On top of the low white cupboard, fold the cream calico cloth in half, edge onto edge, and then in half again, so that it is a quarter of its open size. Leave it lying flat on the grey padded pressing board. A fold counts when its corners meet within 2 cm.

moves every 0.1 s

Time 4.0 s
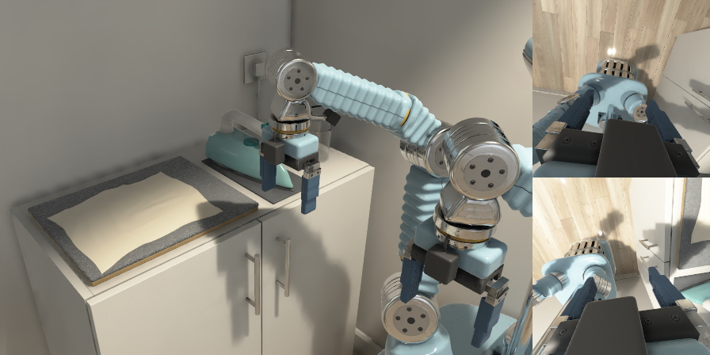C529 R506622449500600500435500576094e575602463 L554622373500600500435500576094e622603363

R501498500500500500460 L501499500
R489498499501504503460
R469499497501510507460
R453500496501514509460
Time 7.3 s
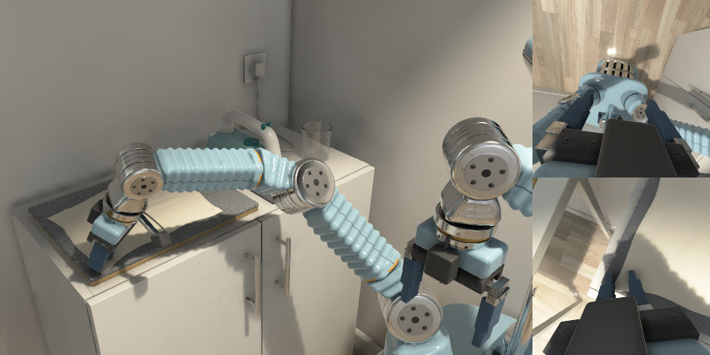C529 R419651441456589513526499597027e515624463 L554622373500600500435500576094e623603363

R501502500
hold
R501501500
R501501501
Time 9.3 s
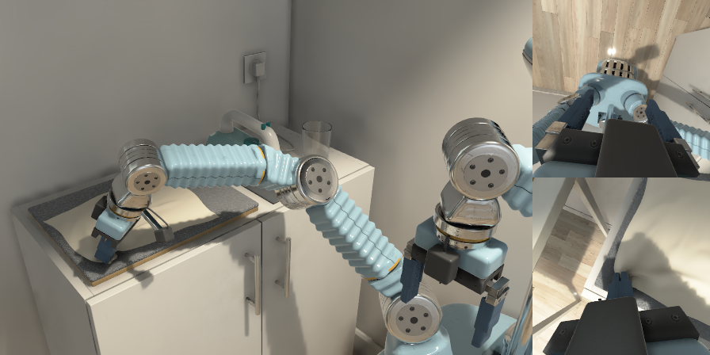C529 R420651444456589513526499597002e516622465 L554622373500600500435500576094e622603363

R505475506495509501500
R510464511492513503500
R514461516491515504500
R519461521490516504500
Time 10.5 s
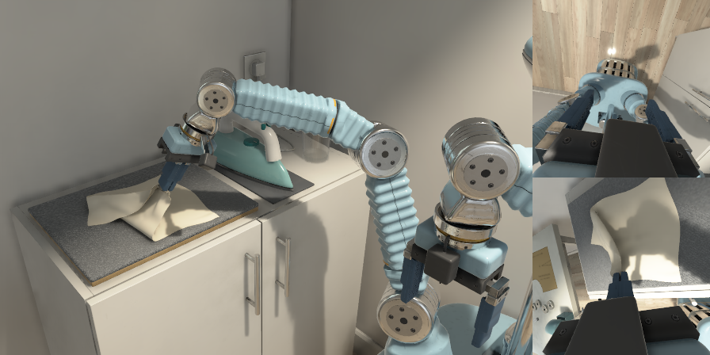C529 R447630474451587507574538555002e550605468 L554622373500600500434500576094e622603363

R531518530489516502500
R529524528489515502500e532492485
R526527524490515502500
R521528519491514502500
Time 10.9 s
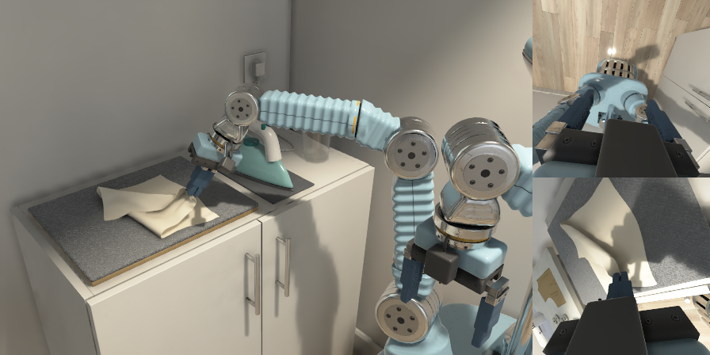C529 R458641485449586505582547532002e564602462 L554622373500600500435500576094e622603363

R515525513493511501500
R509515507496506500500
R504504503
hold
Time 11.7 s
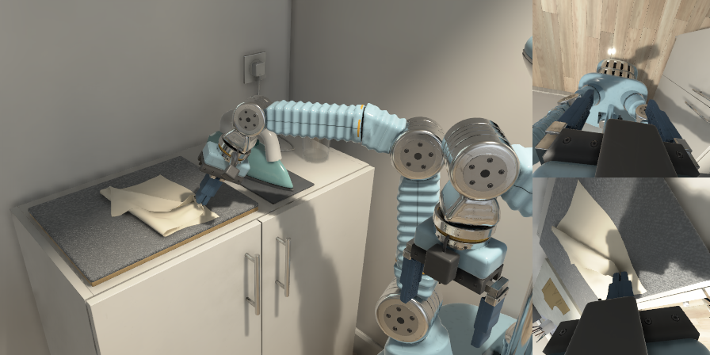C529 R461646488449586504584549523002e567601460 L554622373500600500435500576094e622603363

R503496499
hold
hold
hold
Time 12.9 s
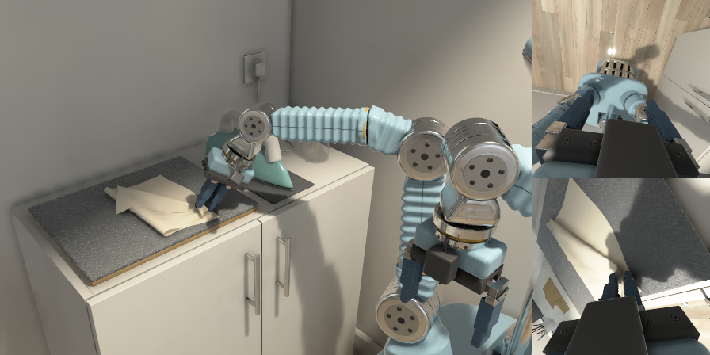C529 R462649487447585504583551522021e570601459 L554622373500600500434500576094e622603363

R496489498
R499485499501499500500
R498479501504495501500
R495473501508489500500
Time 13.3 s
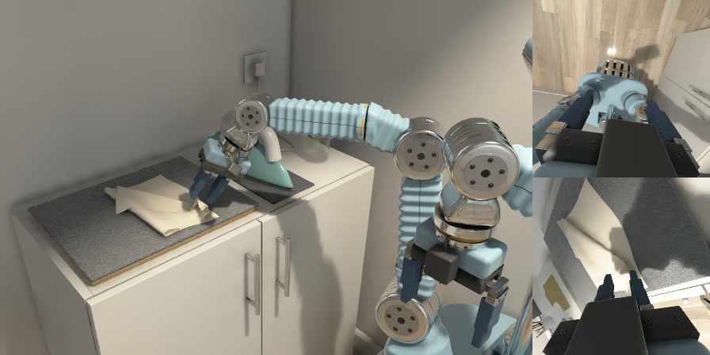C529 R461644487447585504583550526030e568601460 L554622373500600500435500576094e622603363

R487474501510486500500
R481476500511485500500
R476481500511485500497
R474485500510486500500
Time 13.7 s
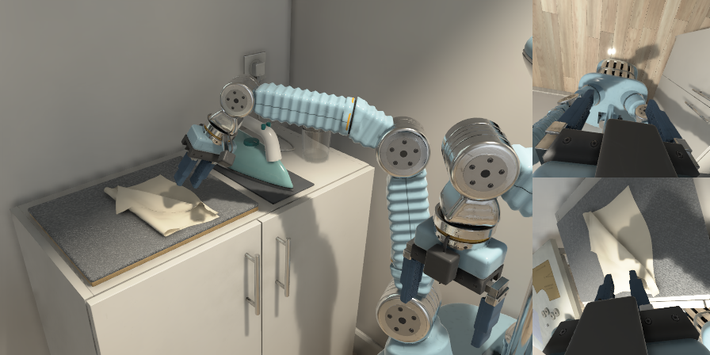C529 R452634487447585506574542552027e561603464 L554622373500600500435500576094e622603363

R471489500510486500500
R471491501511486500500
R470493500511485500500
R471496500511485500500
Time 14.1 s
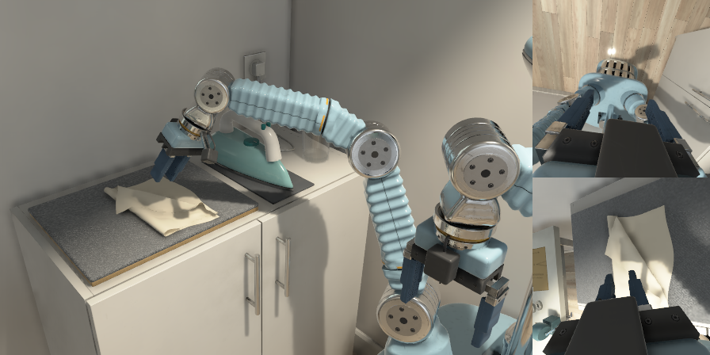C529 R440632487447584507562533571027e548607470 L554622373500600500435500576094e623603363

R471499500511486500500
R471500500511486500500
R471503500511486500500
R471505500511486500500
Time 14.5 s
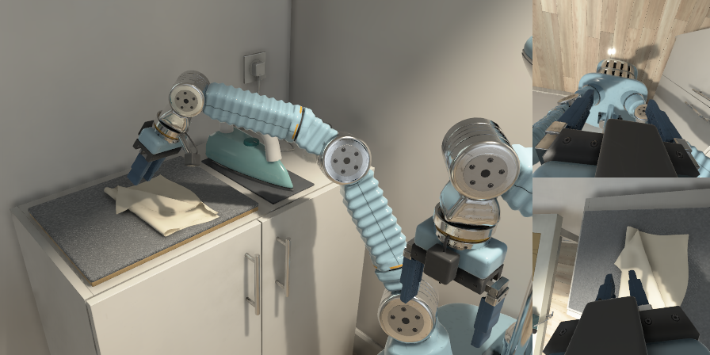C529 R428633487446584510546520587027e535613473 L554622373500600500435500576094e623603363

R472507500511486500500
R474510500511486499500
R476512500511486500500
R479513500510486500500
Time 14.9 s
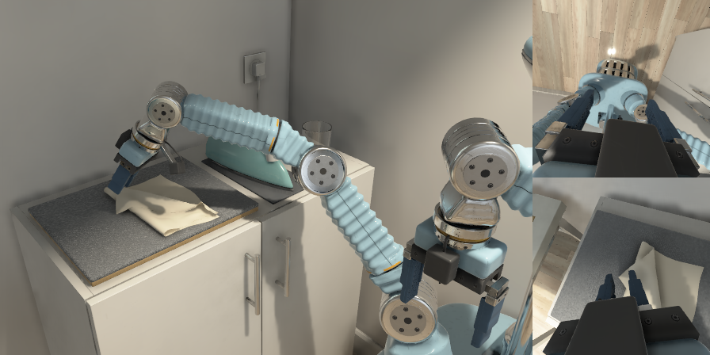C529 R417638487445583512528505596027e523620474 L554622373500600500435500576094e623603363

R487509501507491500500
hold
hold
hold
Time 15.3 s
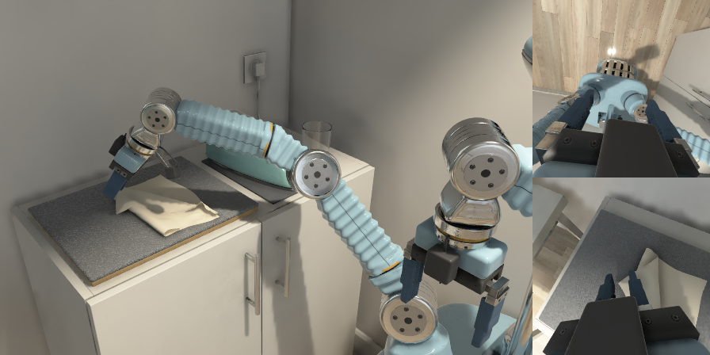C529 R414640487445583512522500597027e521622474 L554622373500600500435500576094e623603363

hold
R502500500501499500500
R502511505504495499500
R503522511507491498500
R503525511509489497500
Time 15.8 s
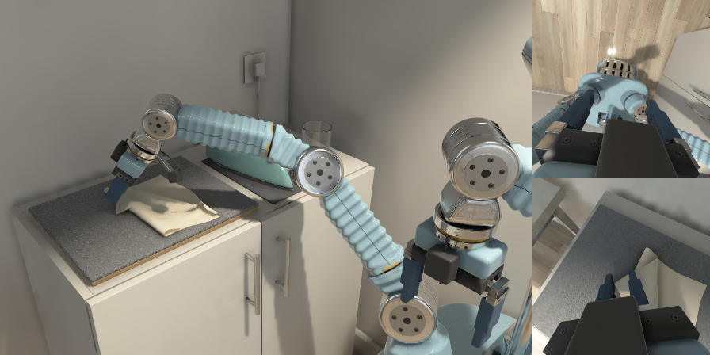C529 R415645490445583513516495599027e523621475 L554622373500600500435500576094e623603363

R503518506509489498500
R502509502506492499500
hold
R501499501
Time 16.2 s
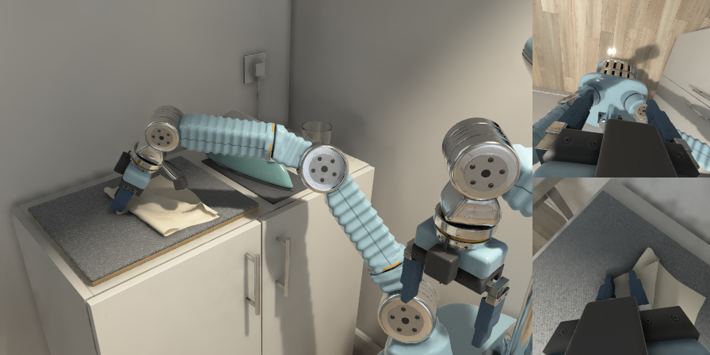C529 R415650491445582514505486599027e525619476 L554622373500600500434500576094e623603363

R501499500
R501499496
R501499491
R501499488
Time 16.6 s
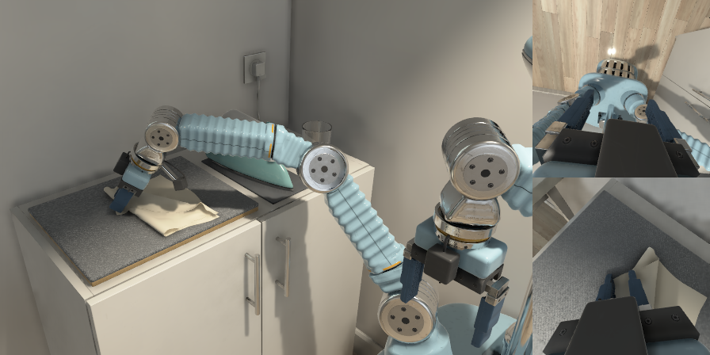C529 R415650490445583514505486599027e525619476 L554622373500600500435500576094e623603363

R500499487
R500499488
R500499488
hold
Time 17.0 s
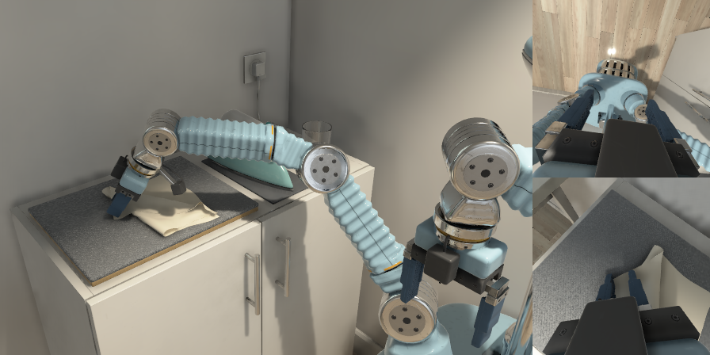C529 R415650485445583514505486599027e525619475 L554622373500600500435500576094e623603363

R501499496
hold
hold
hold
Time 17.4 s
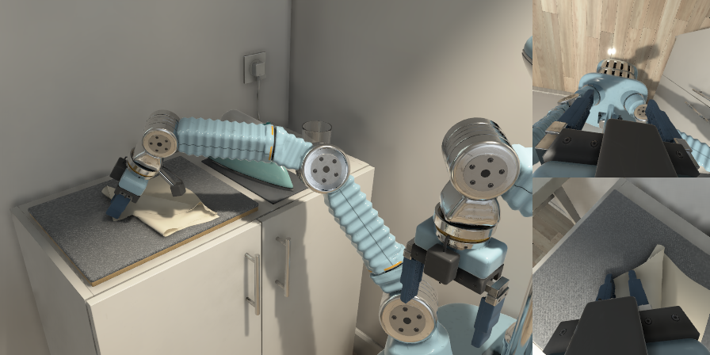C529 R415650484445583514505486599027e525619474 L554622373500600500434500576094e623603363

R501500499496500499500
R501502500488501499500
R501502501486501499500
hold
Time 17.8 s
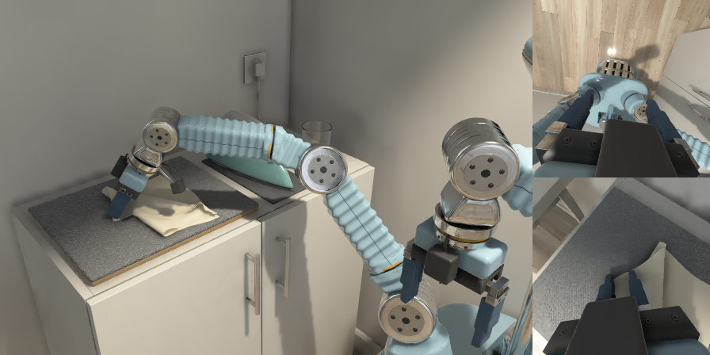C529 R415651484446584506506496600027e524620476 L554622373500600500435500576094e623603363

hold
R501501501
R501501502499500500497
R501501503
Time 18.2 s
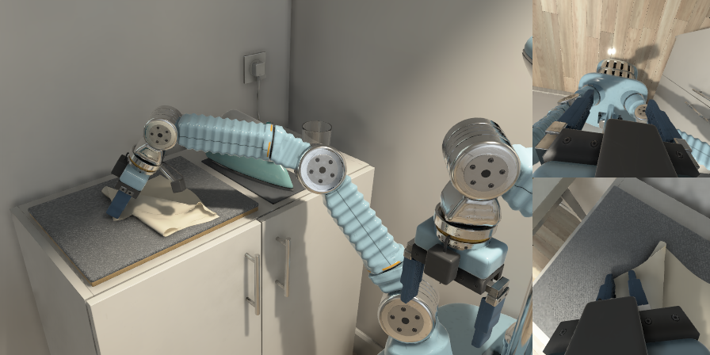C529 R415651485446584503505500600024e524620476 L554622373500600500435500576094e623603363

R501501503500500500496
R501501503
R501501503500500500496
R501502504
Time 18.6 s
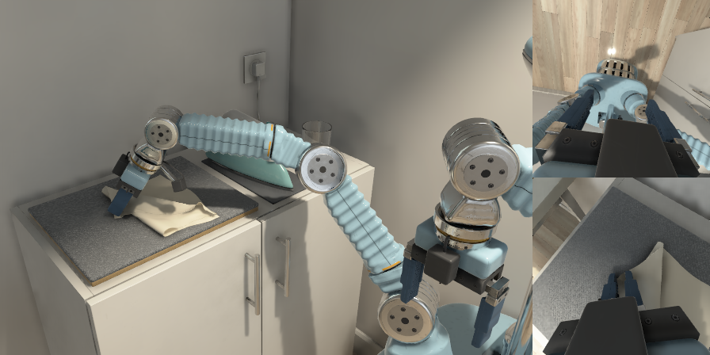C529 R415651486446584503505500600016e524620477 L554622373500600500435500576094e622603363

R501501504499501499496
R501501505
R501502505500500499494
R501501505500500500494
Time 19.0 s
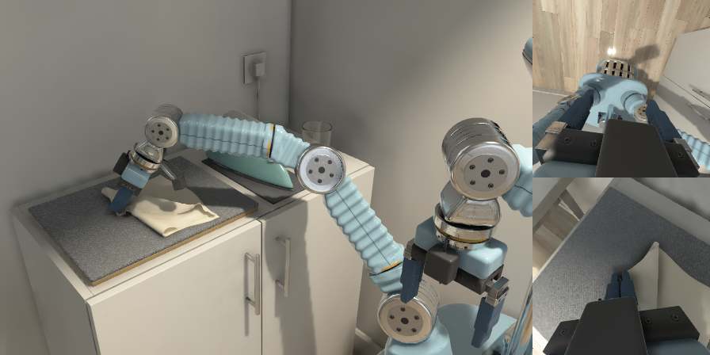C529 R415651487446584503505500600003e524620477 L554622373500600500435500576094e622603363

R501501503
hold
hold
hold
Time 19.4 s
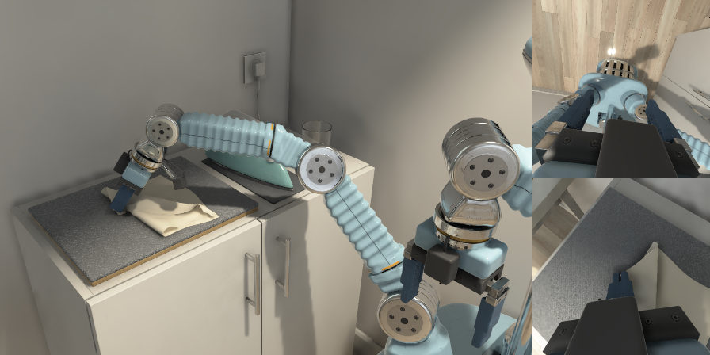C529 R415651488446584502505500600002e524620477 L554622373500600500434500576094e622603363

hold
hold
hold
R502489504498504500500
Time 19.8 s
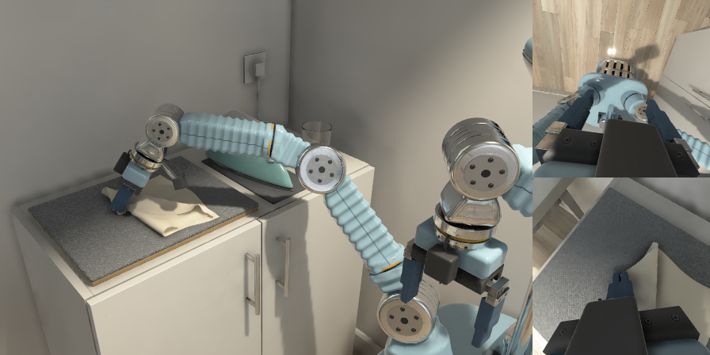C529 R415651488446584502505501600002e524620477 L554622373500600500434500576094e622603363

R503480509496508500500
R506472515494511502500
R508471521494512504500
R511476527494512504500
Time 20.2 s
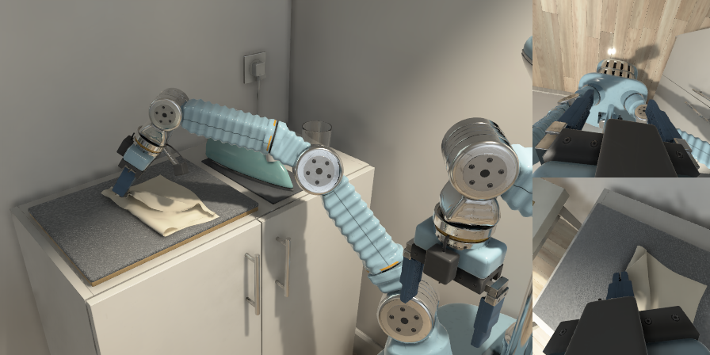C529 R417642493444583504518508598002e523621478 L554622373500600500435500576094e623603363

R513485532493512503500
R514499534492512501500
R514509533492512499500
R511515527492510499500
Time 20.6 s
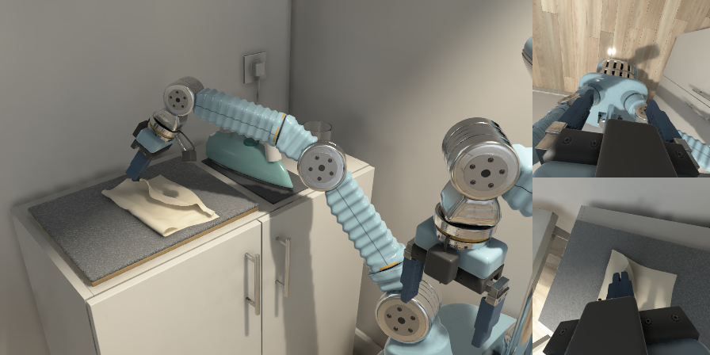C529 R422641506443582504534518592002e526620481 L554622373500600500434500576094e623603363

R509515521494509500500
R507509512497506500500
R504502504
hold
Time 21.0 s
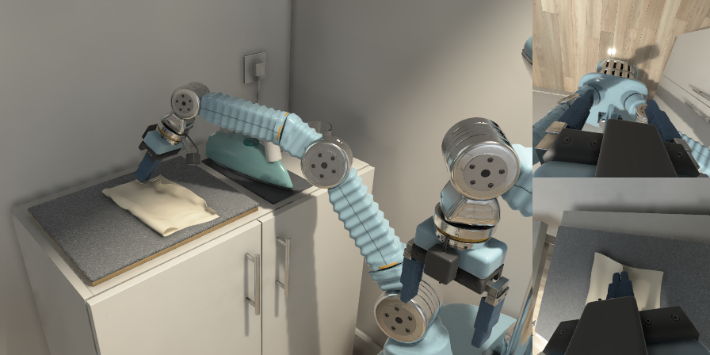C529 R424645512444583505542523588002e529619482 L554622373500600500435500576094e623603363

hold
hold
hold
hold
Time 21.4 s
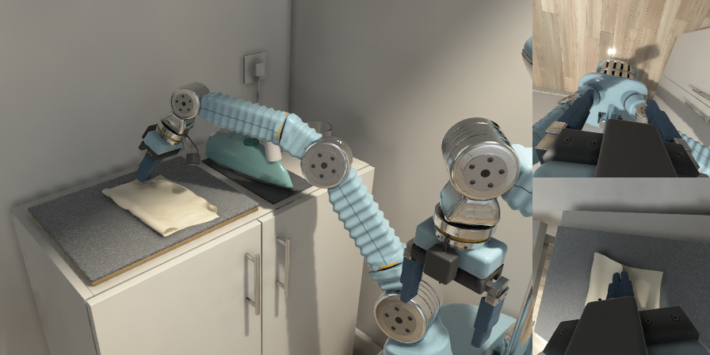C529 R424646512444583505542523588002e529620482 L554622373500600500435500576094e623603363

hold
R503500504
R505502509499499500500
R507503512
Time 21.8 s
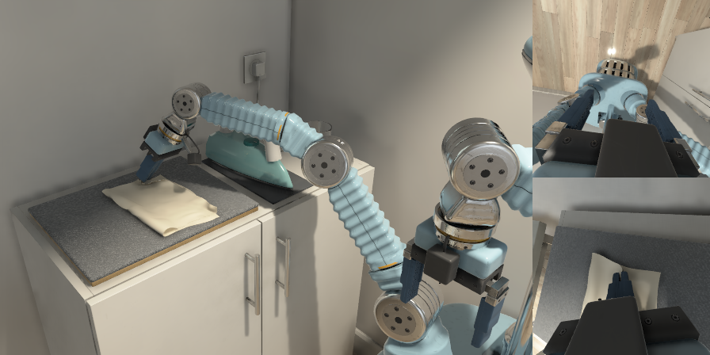C529 R425646514444583504541524588002e529620483 L554622373500600500435500576094e623603363

R507504511
R507504511500500501500
R506505509
R503502504
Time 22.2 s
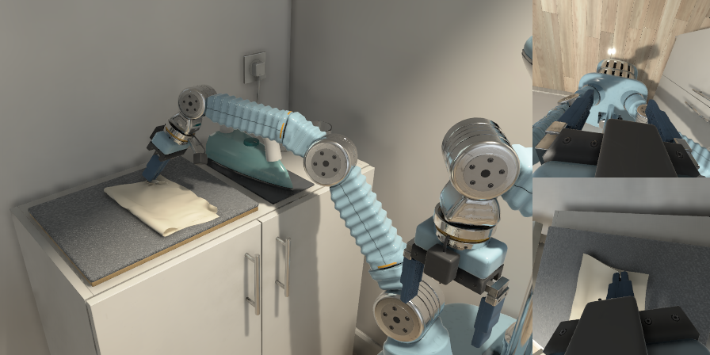C529 R427649518443582503541524588002e531619484 L554622373500600500434500576094e623603363

R500498497500500500513
R498495492
R497493491500500500527
R498490494
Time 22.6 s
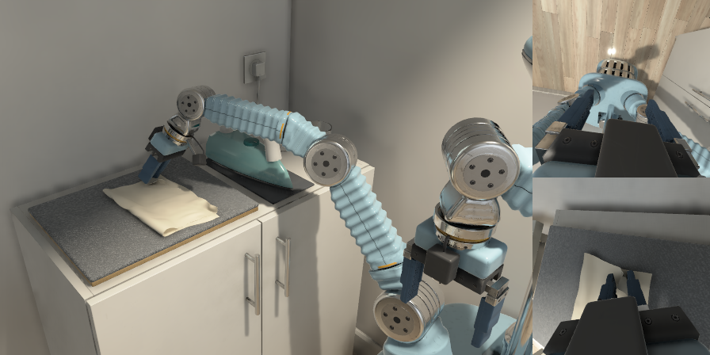C529 R426648516443582503541524588029e531619483 L554622373500600500435500576094e623603363

R501487497501499500505
R504481497504493499500
R507475493508488499500
R510475488510485498500
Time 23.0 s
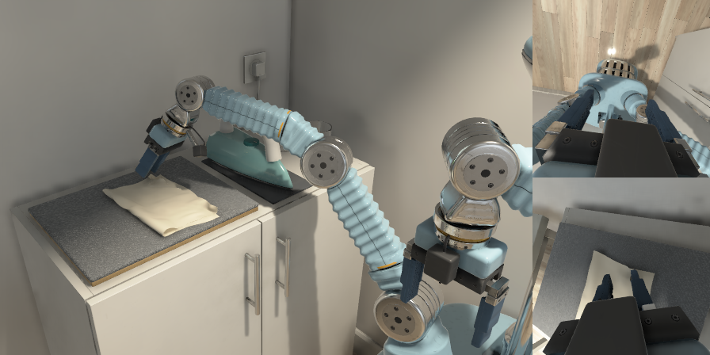C529 R426643515444583503535521591034e529620483 L554622373500600500435500576094e623603363

R514477484511484497500
R516482481510483496500
R518485480509483495500
R519488478508483494500
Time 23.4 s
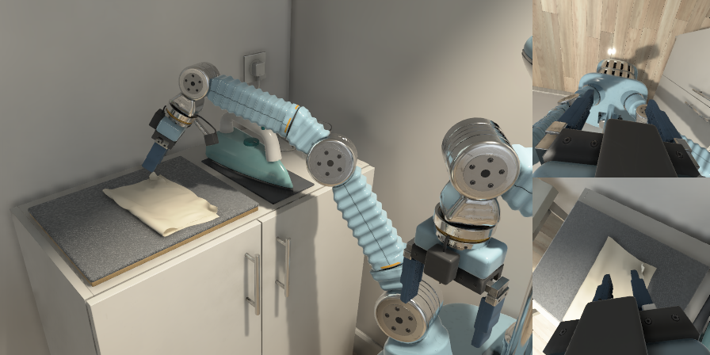C529 R432635507448585503511504599034e531617480 L554622373500600500434500576094e623603363

R519491477507483493500
R519493477506483492500
R519496478505483491500
R520497478505484491500
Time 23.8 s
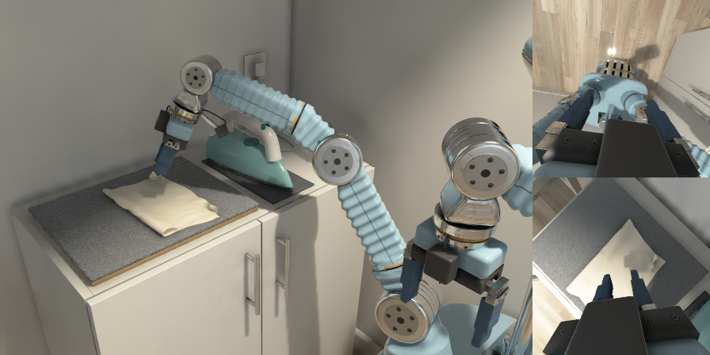C529 R439632499456590500490496599034e533615477 L554622373500600500434500576094e623603363

R520499478504484491500
R520500478503483490500
R519503480502483490500
R518504480502483490500
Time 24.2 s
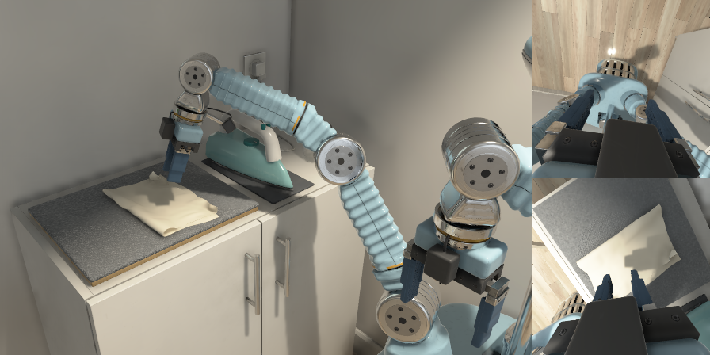C529 R447633489470595495464493593034e533614476 L554622373500600500435500576094e623603363

R519506480501483490500
R520508480501483491500
R520510481501482493500
R520512482501481494500
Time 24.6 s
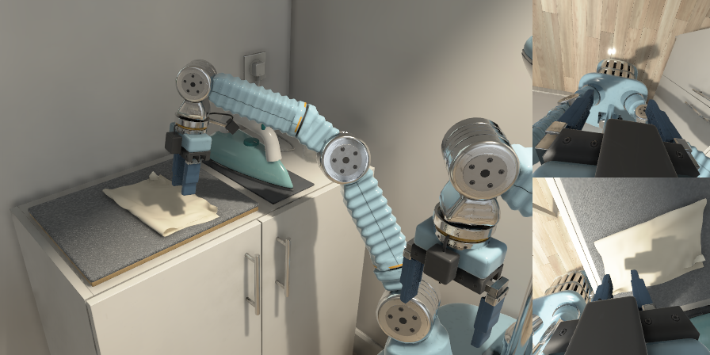C529 R453636482482598492444497583034e536612474 L554622373500600500435500576094e623603363

R518514485500483494500
R512509490500489496500
hold
hold
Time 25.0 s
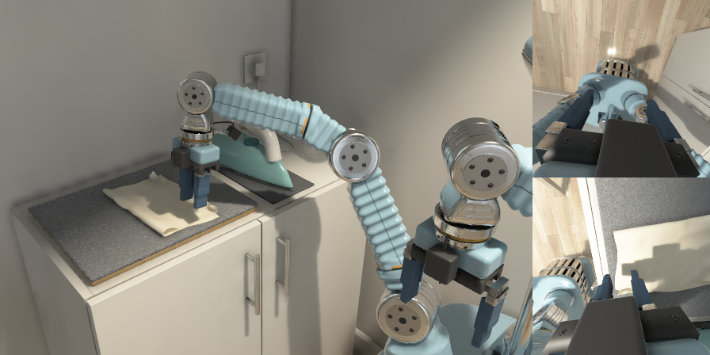C529 R459641477491599490429500570034e539611473 L554622373500600500434500576094e622603363

hold
R502498502500500500478
R508500508502500498500
R514502514504501497500
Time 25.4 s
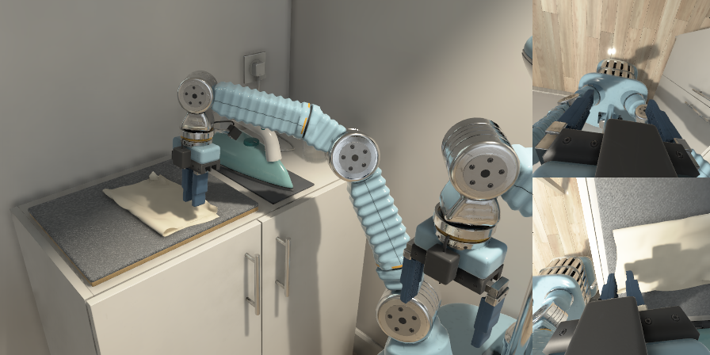C529 R460641478492599491429501570012e539611473 L554622373500600500435500576094e623603363

R518505515506501496500
R518510513506500495500
R516513510
R513514508
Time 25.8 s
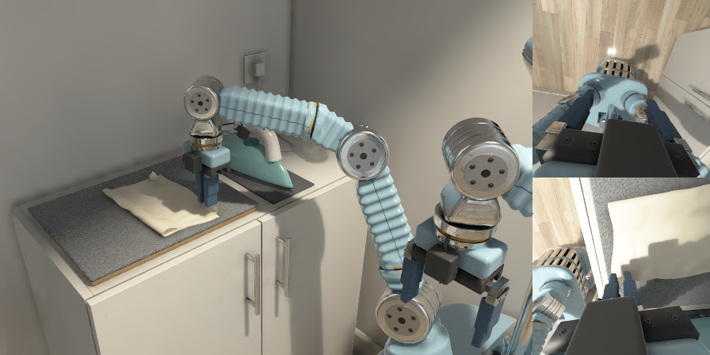C529 R466646483497600497429500570012e544608472 L554622373500600500434500576094e622603363

R511511505
R508509503
R505506502
R502502501
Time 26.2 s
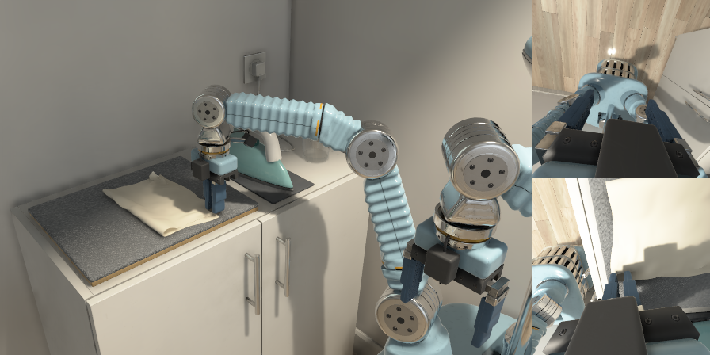C529 R469651485497600497429500570012e548607470 L554622373500600500434500576094e622603363

hold
hold
R501499500
R501501500
